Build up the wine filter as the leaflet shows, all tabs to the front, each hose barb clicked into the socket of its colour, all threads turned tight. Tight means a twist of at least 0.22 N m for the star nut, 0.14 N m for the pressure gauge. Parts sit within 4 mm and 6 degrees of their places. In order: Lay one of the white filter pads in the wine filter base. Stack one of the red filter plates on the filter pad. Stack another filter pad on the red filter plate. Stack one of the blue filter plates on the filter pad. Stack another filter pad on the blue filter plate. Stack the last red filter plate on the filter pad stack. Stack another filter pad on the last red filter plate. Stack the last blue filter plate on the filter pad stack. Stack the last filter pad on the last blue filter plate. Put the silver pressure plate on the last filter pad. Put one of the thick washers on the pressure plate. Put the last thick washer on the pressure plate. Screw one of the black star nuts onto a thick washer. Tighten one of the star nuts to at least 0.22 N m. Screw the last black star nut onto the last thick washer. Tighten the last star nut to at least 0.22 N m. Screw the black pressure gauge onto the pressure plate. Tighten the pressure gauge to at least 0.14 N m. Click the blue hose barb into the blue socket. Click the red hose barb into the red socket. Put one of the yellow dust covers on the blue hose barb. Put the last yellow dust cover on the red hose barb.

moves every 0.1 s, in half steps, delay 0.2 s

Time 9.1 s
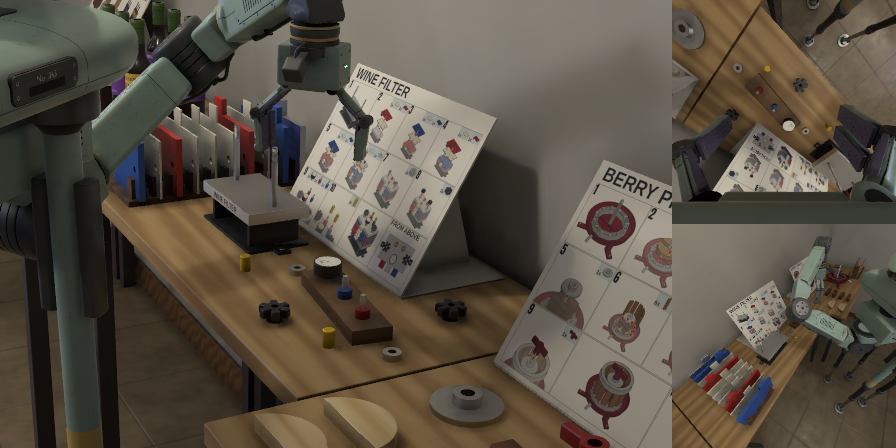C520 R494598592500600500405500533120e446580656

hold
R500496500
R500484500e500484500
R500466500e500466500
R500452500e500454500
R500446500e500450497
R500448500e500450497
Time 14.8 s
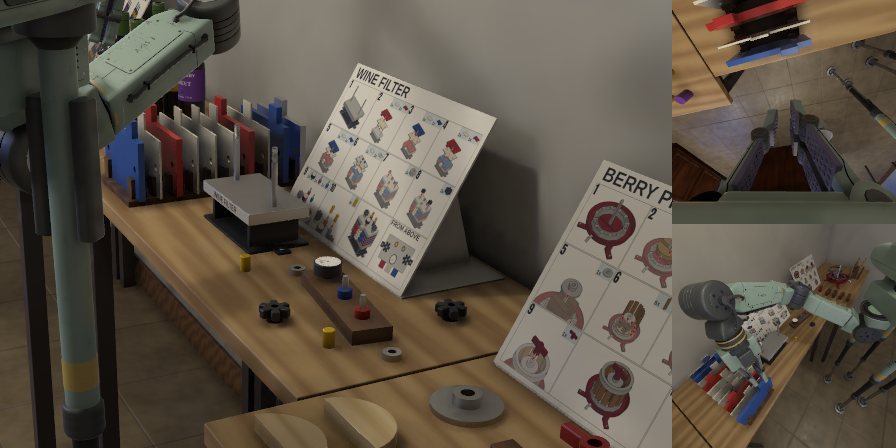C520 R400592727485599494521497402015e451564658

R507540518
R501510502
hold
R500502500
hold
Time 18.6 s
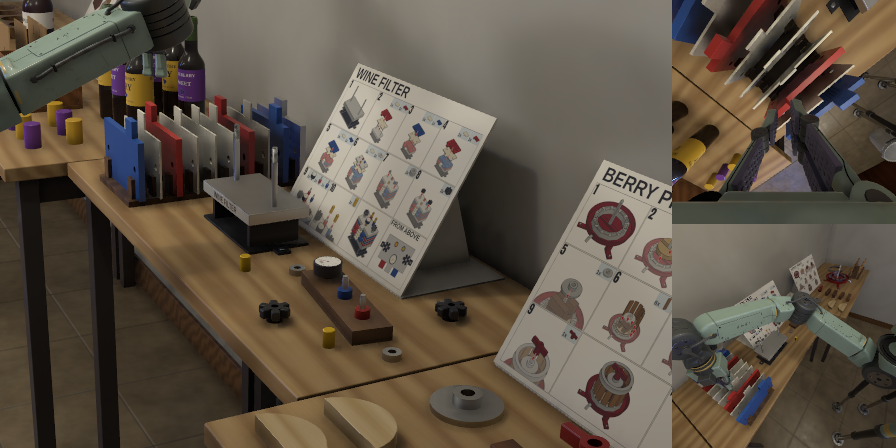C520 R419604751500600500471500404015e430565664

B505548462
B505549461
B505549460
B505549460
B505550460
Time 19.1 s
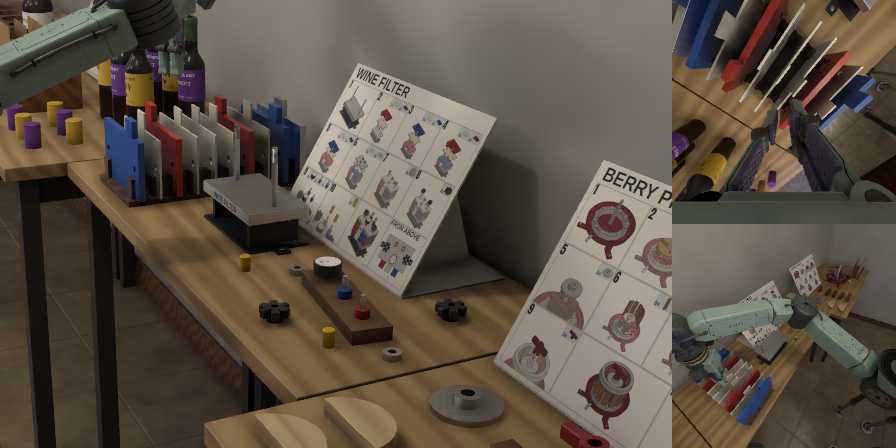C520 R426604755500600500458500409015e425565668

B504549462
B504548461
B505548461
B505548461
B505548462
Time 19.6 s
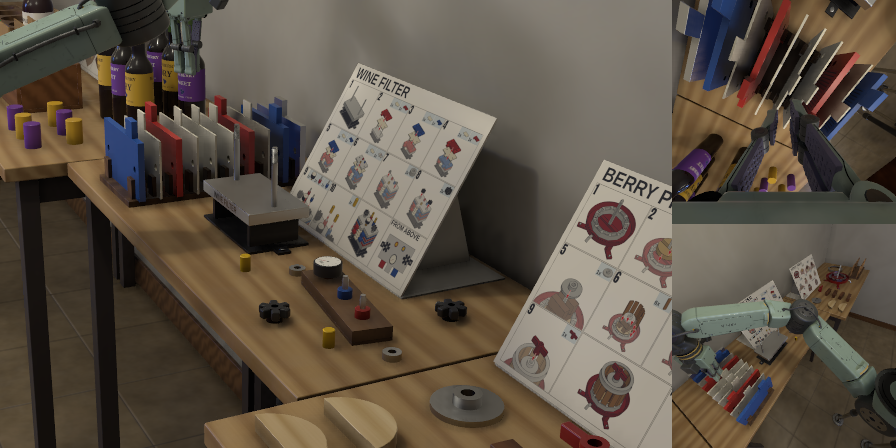C520 R433604758500600500445500416015e420565671

B505547463
B505546463
B504545464
B504544464
B504543465
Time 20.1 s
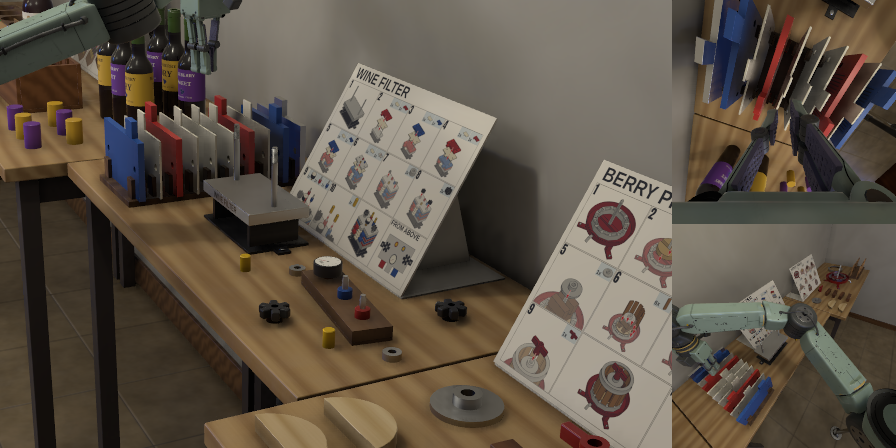C520 R441604760500600500435500424015e416565676

B504543466
B504541468
B504540468
B504538469
B503537470
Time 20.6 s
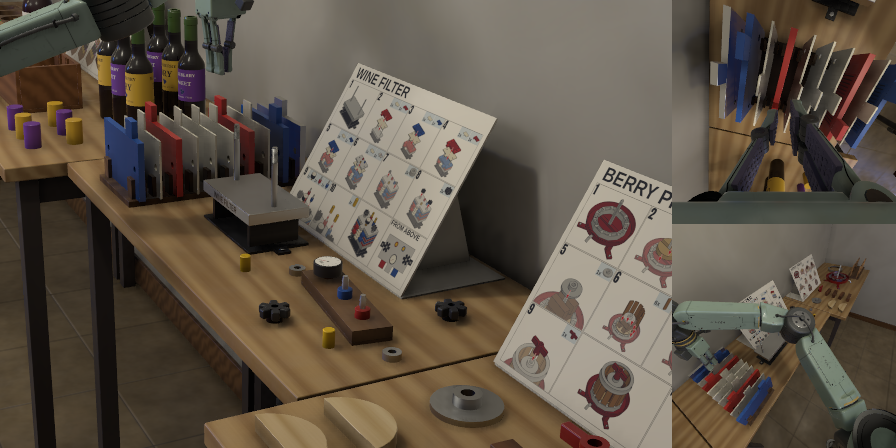C520 R447604761500600500426500433015e413565680

B503535472
B503533473
B503532474
B502531475
B502529477
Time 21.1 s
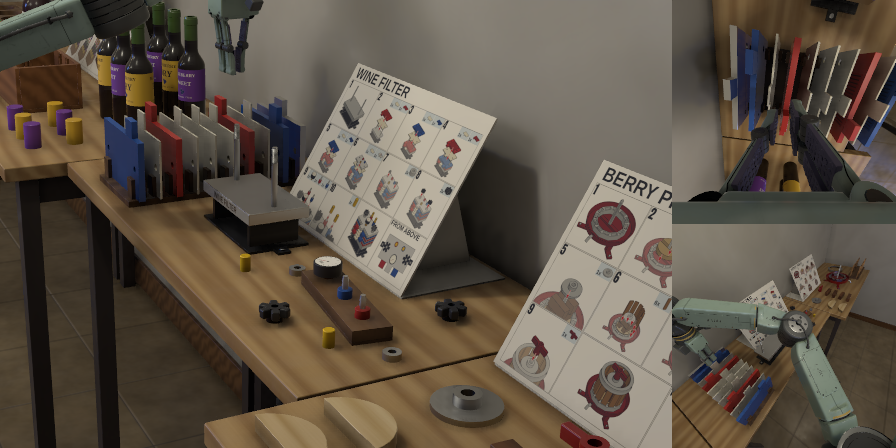C520 R453604760500600500419500441015e411565684

B502527479
B502524481
B502523482
B502521483
B502518485
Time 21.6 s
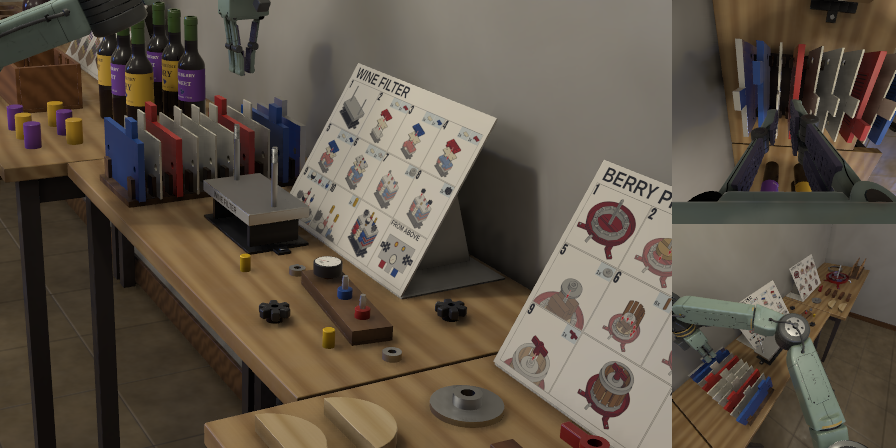C520 R458604760500600500415500447015e409565687

B501516487
B501514489
B501512490
B501510492
B500508494
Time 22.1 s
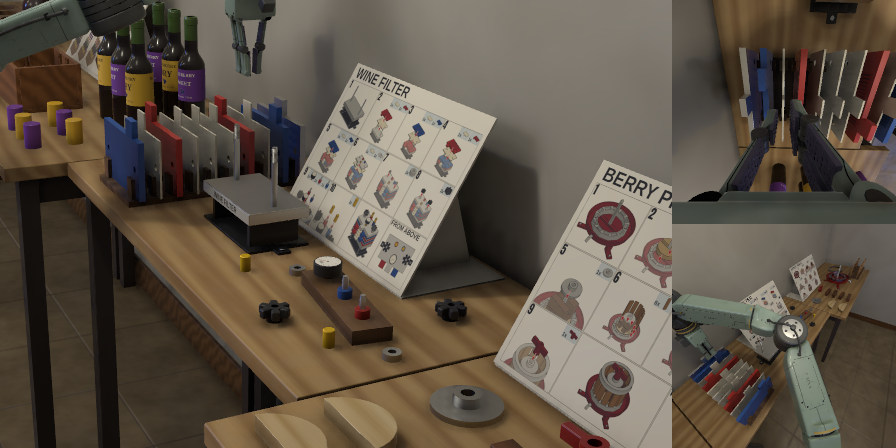C520 R460604760500600500413500452015e408565689

B500505496
hold
hold
hold
hold
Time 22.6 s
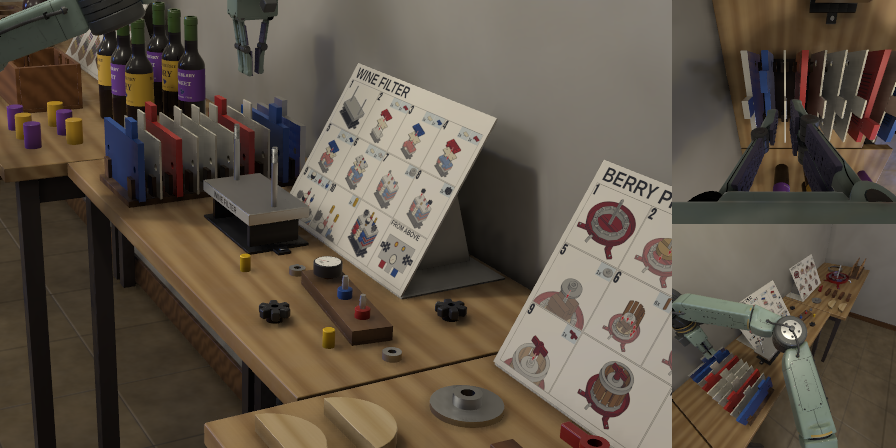C520 R461604759500600500412500453015e408565690

R490526513500498500500
R482552525
R485556523500498500500
R495538509
R498524501
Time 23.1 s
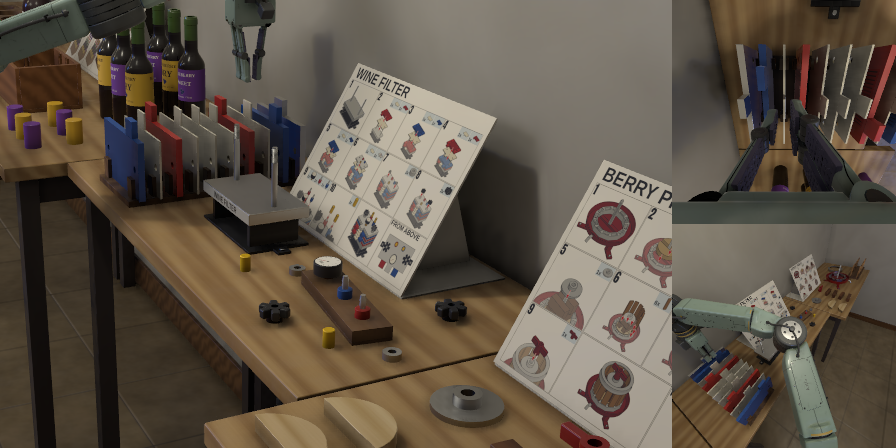C520 R459611763500600500412500452015e409568689

R500516500
R500510500
hold
R500502500
hold
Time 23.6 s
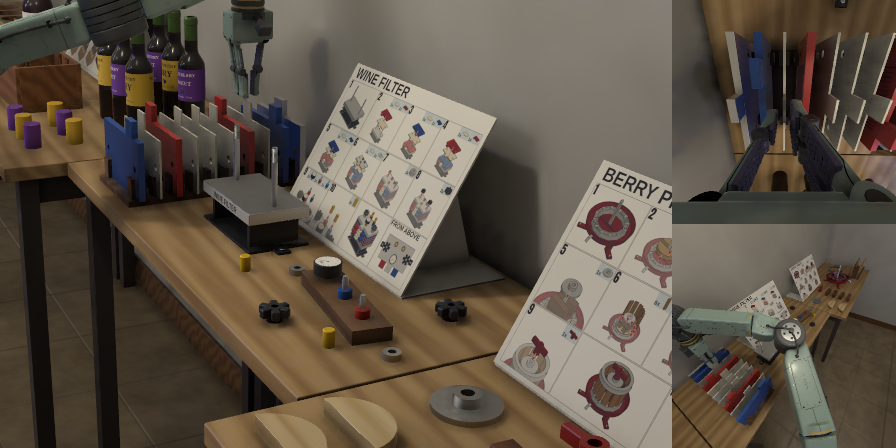C520 R459616763500600500412500452015e410570688

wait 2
R500528500
R500554500498500501500
R500554500
R500530500500500500485
R500512500
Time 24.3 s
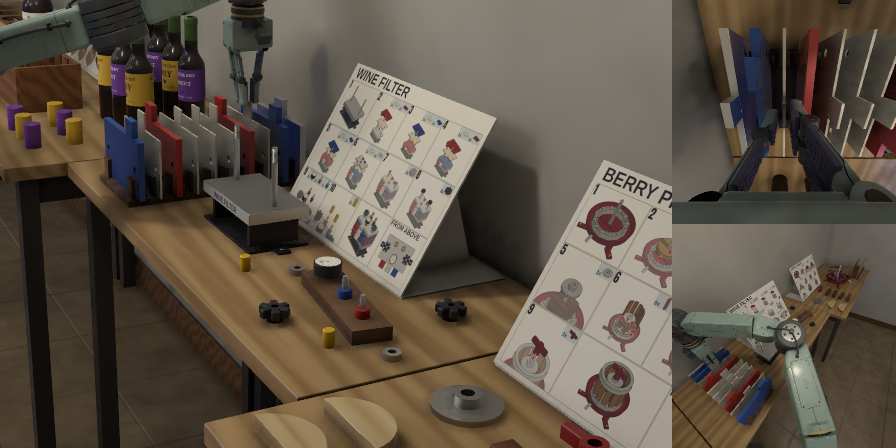C520 R459623763499600499412499452015e411574688

hold
hold
hold
hold
hold
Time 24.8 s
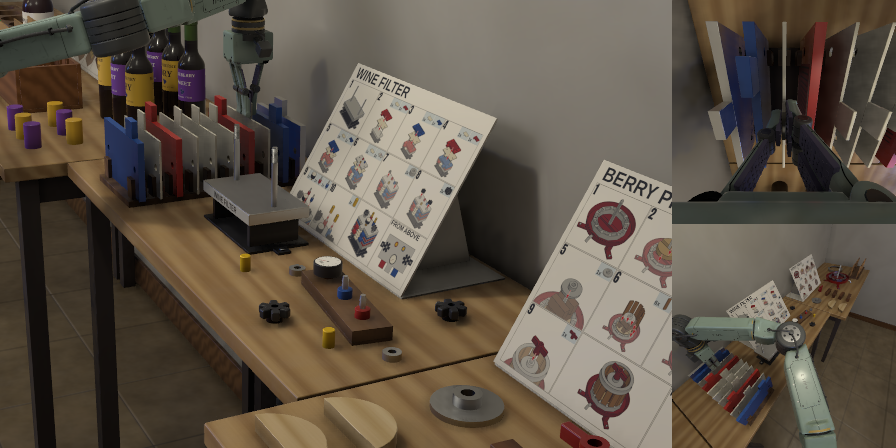C520 R459626763500600500412500452003e411574687

hold
R500492500
R500456500
R500416500
R500392500
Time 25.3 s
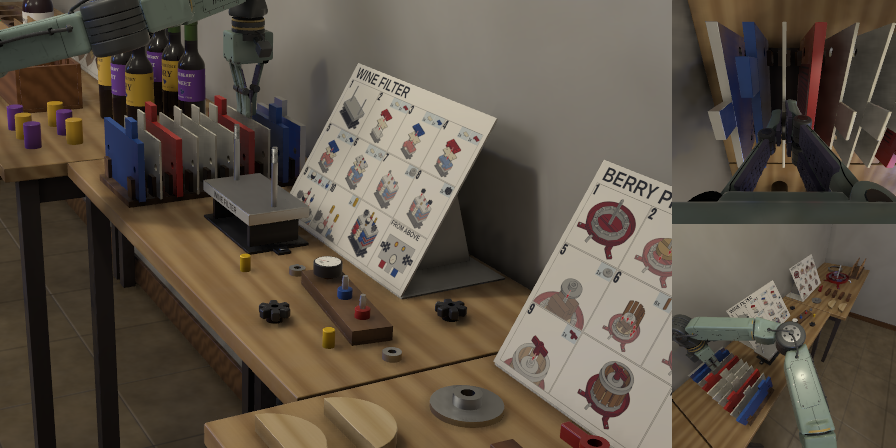C520 R459625763500600500412500452003e410573688

R499398496502500499500
R498428473507500486500
R497462447514500473500e461490410
R496492417521502459500e438512361
R494508403524502454500e417532340
